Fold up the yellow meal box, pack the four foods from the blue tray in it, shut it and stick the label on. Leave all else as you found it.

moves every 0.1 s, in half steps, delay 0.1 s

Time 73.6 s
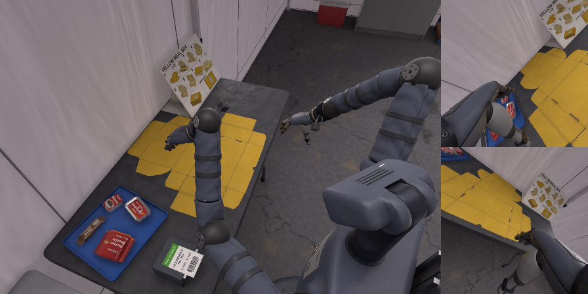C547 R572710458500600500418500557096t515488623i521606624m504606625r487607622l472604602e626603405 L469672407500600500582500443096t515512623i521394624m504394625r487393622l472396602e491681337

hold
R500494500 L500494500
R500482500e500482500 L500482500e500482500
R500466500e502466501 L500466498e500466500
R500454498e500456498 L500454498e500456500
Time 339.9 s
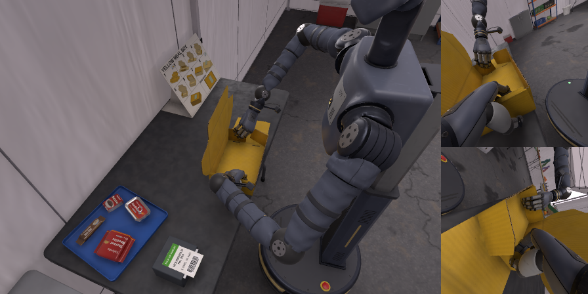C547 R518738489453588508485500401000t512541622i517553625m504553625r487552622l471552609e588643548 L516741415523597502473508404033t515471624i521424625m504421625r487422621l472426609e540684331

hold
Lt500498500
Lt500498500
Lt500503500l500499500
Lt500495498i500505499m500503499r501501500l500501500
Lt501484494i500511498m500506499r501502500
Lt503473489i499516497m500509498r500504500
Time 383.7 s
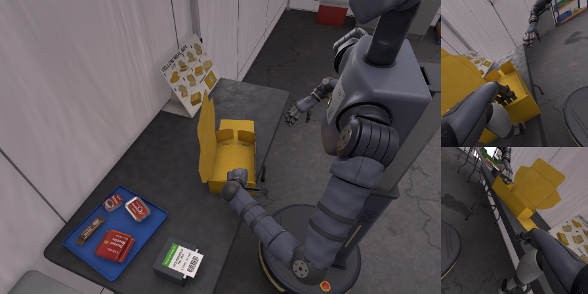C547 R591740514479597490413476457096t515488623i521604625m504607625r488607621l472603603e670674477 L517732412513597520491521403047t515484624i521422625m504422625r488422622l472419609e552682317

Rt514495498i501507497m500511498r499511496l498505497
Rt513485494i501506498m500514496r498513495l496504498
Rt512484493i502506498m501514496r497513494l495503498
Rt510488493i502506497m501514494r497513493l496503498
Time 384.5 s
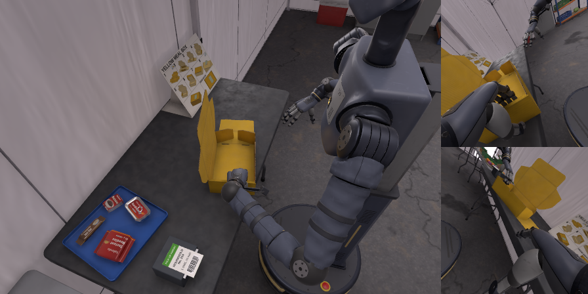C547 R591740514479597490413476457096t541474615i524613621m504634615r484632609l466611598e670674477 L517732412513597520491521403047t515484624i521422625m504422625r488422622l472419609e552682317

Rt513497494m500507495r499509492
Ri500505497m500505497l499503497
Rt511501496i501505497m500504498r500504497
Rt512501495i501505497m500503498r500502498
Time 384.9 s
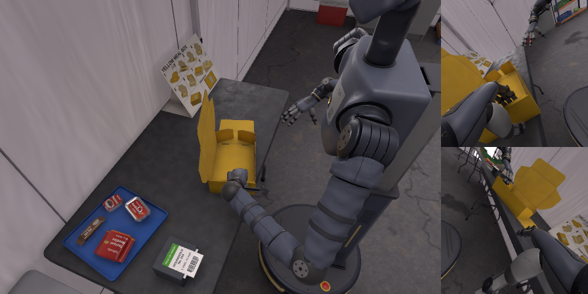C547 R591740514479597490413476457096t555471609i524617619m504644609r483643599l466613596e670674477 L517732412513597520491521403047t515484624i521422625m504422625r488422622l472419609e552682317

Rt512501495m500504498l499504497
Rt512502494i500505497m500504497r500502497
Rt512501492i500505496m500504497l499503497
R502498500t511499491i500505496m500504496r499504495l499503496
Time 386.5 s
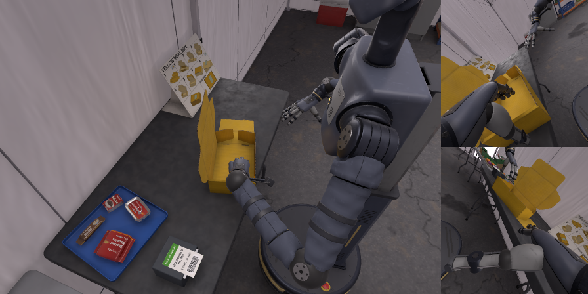C547 R592740514479597490413476457096t604486576i525627613m504653602r482646597l461624584e670674477 L517720415502598521490521403093t515508624i521400626m503399625r488398622l472399604e551679314

Rt507503488i501505496 L494482584500498500500
Rt505503492i500505496r500501499 L496492592
Rt506504489i500505496 L498496591
Rt506505487i500505496 L500498589
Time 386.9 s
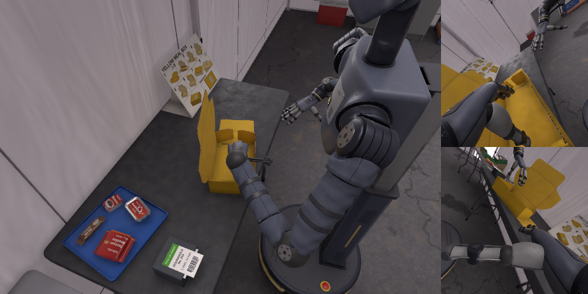C547 R592740514479597490413476457096t612490564i525630611m504653602r482647595l461625583e670674477 L516716434502598520492521402096t515509624i521397625m503398625r488397622l472398604e545685328

Rt505504486i501505496 L501500586
Rt505503485i501505496 L501502588
Rt504504487i501504496l500500501 L500500589
Rt503503490i500504495 L497500587
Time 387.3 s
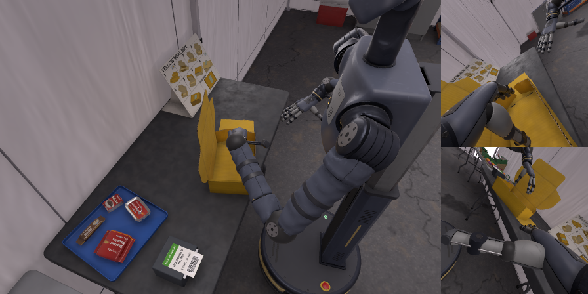C547 R592740514479597490413476457096t620500548i526635606m504653602r482648594l461626582e670674477 L516716454502598520492520402096t515509624i521398625m503398625r488397622l472398604e540689346

Rt502501487i500504496 L498500583
Rt501499489i500505494l501498502 L500502581
Ri501505494 L499506577
L499512568
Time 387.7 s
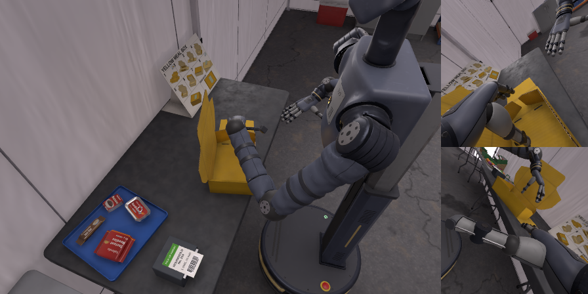C547 R592740514479597490413476457096t623505535i526641600m504653602r482648594l461624584e670674477 L516717472502598520492520402096t515509624i521398625m503398625r488397622l472398604e537689364

Rt500499499 L499516554
L500516539
L499508519
hold
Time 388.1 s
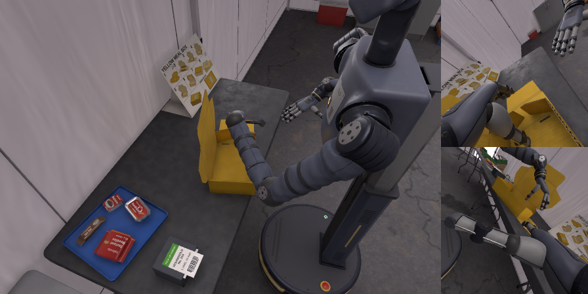C547 R592740514479597490413476457096t623505534i527644597m504653602r482648594l462623585e670674477 L516720483502598520492520402096t515509624i521398625m503398625r488397622l472398604e537687376

L500500498
hold
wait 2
L502498500
hold
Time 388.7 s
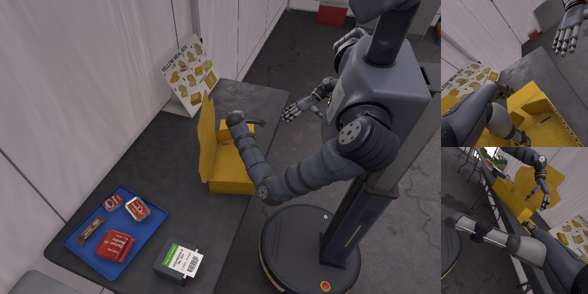C547 R592740514479597490413476457096t623505534i527644597m504653602r482648594l462623585e670674477 L516720483502598521492521403096t515509624i521398625m503398625r488397622l472398604e537687376

hold
L500502500
L499510502
L499520502
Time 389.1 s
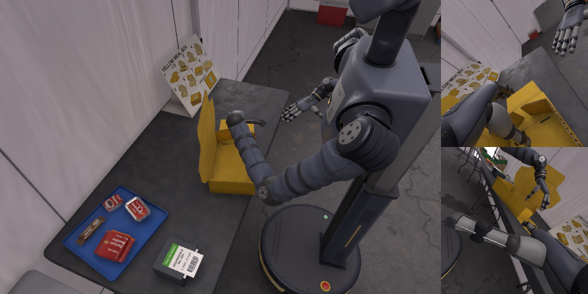C547 R592740514479597490413476457096t623505534i527644597m504653602r482648594l462623585e670674477 L516720483502598521492521403096t515509624i521398625m503398625r488397622l472398604e537687376

L500532500
L500540500
L500548502
L501550504
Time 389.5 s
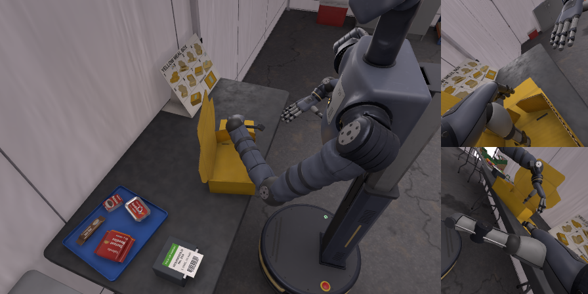C547 R592740514479597490413476457096t623505534i527644597m504653602r482648594l462623585e670674477 L516728483502598521492521403096t515509624i521398625m503398625r488397622l472398604e538688376

L499548504
L497544503
L498536499
L498526499
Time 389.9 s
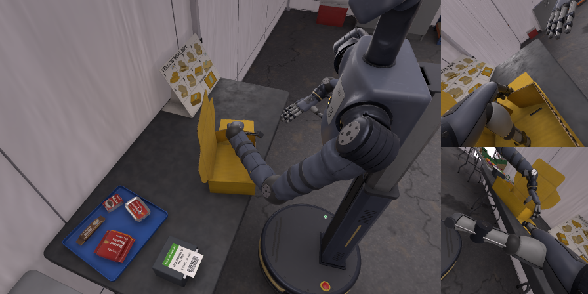C547 R592740514479597490413476457096t623505534i527644597m504653602r482648594l462623585e670674477 L515738484502598520492521402096t515509624i521398625m503398625r488397622l472398604e541689378

L498514500
hold
hold
L499500496t500494500i500504500m501505500r500503500
L500500492t500493500
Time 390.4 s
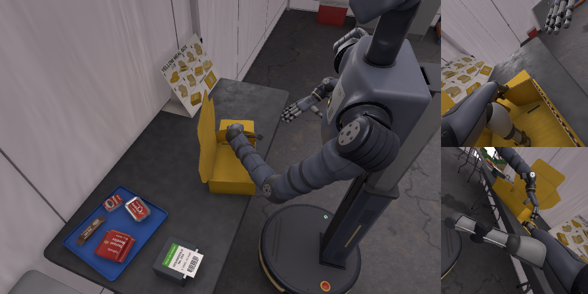C547 R592740514479597490413476457096t623505534i527644597m504653602r482648594l462623585e670674477 L515741484502598521492521403096t515509624i521398625m503398625r488397622l472398604e541689379

L500500492t500494500i500504500m500505500r500504500
L498500492t500494500i500504500m500505500r500504500
L498500492t500493500i500505500m500505500
L498502492t500493500m500505500r500504500
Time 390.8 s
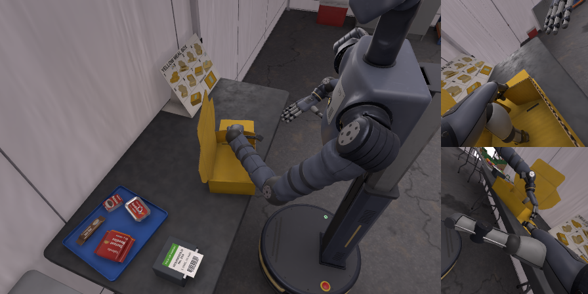C547 R592740514479597490413476457096t623505534i527644597m504653602r482648594l462623585e670674477 L515741483501598521492521403083t515501624i521403626m504404625r488402622l472398604e541690378

L498502492t500494500i500504500m500505500r500504500
L500500492t500494500i500499500m500505500
L500500494t500494500i500499500m500505500r500504500
L499498494t500495500m500505500r500504500
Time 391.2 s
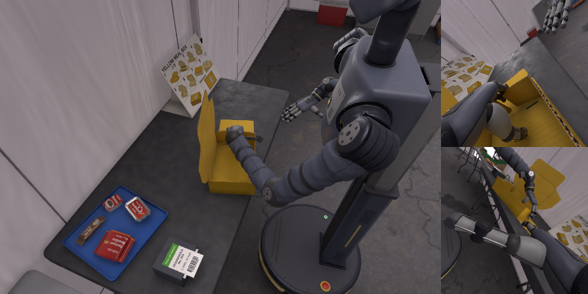C547 R592740514479597490413476457096t623505534i527644597m504653602r482648594l462623585e670674477 L515741481501598521492521403069t515493624i521408625m504410625r488406622l473398604e541690376

L499498496t500495500m500505500r500504500
Lt500496500m500505500r500504500
Lm500505500r500504500
L500500500t500497500m500505500r500504500
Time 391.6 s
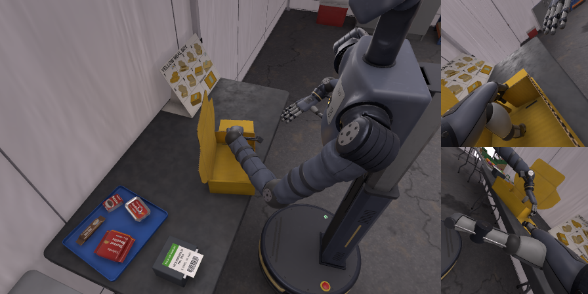C547 R592740514479597490413476457096t623505534i527644597m504653602r482648594l462623585e670674477 L515740480502598521492521403060t515487624i521406625m504417625r488412622l472398604e541690375

Lt500497500m500505500r500504500
Lm500505500r500505500
Lt500498500m500505500r500505500
Lt500498500m500505500r500505500
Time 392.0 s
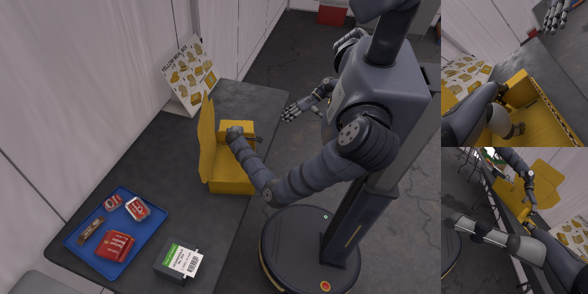C547 R592740514479597490413476457096t623505534i527644597m504653602r482648594l462623585e670674477 L515740480502598521492521403055t515484624i521406625m504422625r488416622l472398604e541690375

Lm500505500r500505500
Lt500498500m500505500r500505500
Lt500498500m500505500r500505500
Lt500498500m500505500r500505500
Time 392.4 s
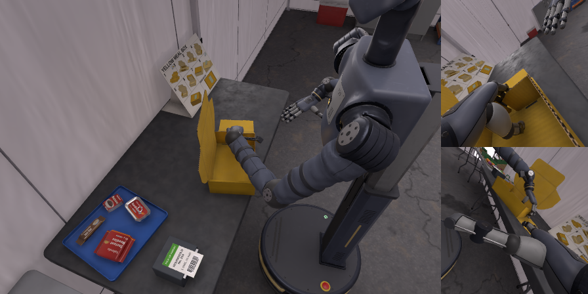C547 R592740514479597490413476457096t623505534i527644597m504653602r482648594l462623585e670674477 L515740480502598521492521403050t515482624i521406625m504428625r488423622l472398604e541690375

Lt500503500m500505500r500506500
Lm500505500r500506500
Lm500505500r500506500
Lm500505500r500506500
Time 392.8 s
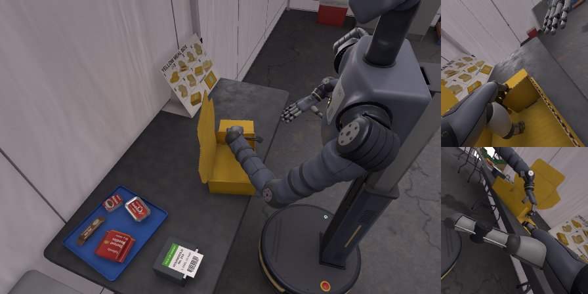C547 R592740514479597490413476457096t623505534i527644597m504653602r482648594l462623585e670674477 L515740480502598521492521403048t515483624i521406625m504433625r488429622l472398604e541690375

Lt500501500m500505500r500506499
Lm500505500r500506499
Lm500506500r500506500
Lm500506500
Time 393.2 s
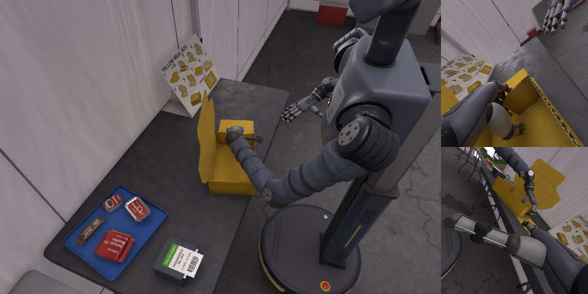C547 R592740514479597490413476457096t623505534i527644597m504653602r482648594l462623585e670674477 L515740480502598521492521403047t515485624i521406625m504439626r488436622l472398604e541690375

Lm500506499r500505500
Lm500506499r500506500
Lt500499500m500501499r499497500
Lt501490499i500505500m500502499r500489500
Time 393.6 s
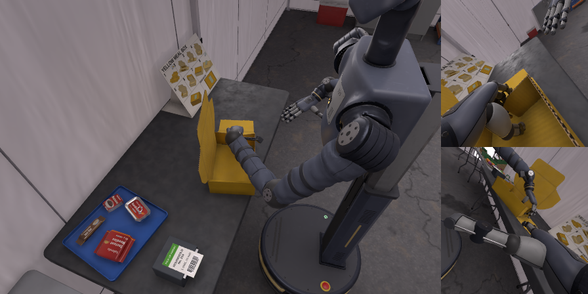C547 R592740514479597490413476457096t623505534i527644597m504653602r482648594l462623585e670674477 L515740480502598521492521403044t515485624i521406625m504446625r488441622l472398604e541690375

Lt502479497i500512501m500504498r500489500l500501500
Lt503469491i500518500m500508496r500494500l500501501
Lt502473491i500517499m501509496r500501500l499500500
Lt502480493i500514498m501510497r500506499l500498499
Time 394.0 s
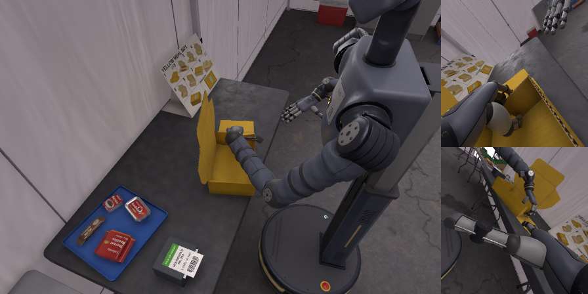C547 R592740514479597490413476457096t623505534i527644597m504653602r482648594l462623585e670674477 L515740480502598521492521403017t517466621i521417626m504450623r488431622l472399604e541690375

Lt501485495i500510498m501513496r500509499
Lt501486495i500507498m500514495r500508500
Lt500484494i500506499m500514494r500508500
Lt500483493i500504499m501511494
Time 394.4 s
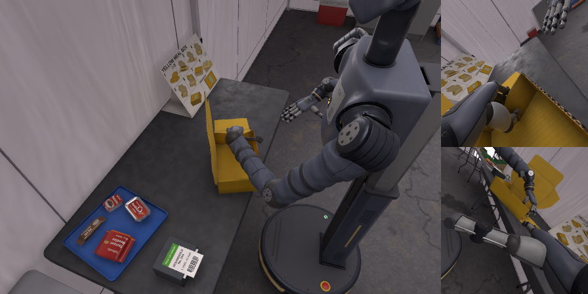C547 R592740514479597490413476457096t623505534i527644597m504653602r482648594l462623585e670674477 L515740480502598521492521403001t518458620i521433624m505453625r488439622l472398603e541690375

Li500504499r500504500
Lt499484493i500505499m501511494r500503500
Li500506499
Lt498485493
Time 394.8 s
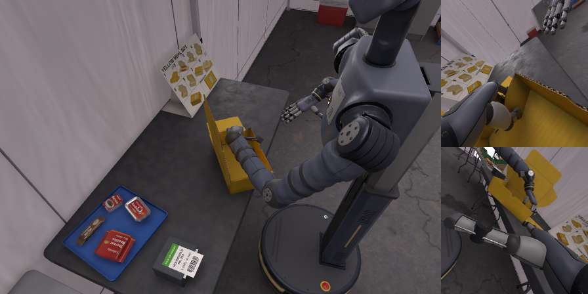C547 R592740514479597490413476457096t623505534i527644597m504653602r482648594l462623585e670674477 L515740480502598521492521403000t519456620i521434624m503454625r488445622l472397603e541690375

Lt498484493m502511493r500501500
Li500506498r500501500
Li500505499m501507496r500499500l500502501
Lt497484492i501506500m499490503r500497500l499509504
Ll496512505
Lt498486493i501508500m500490503l496512505
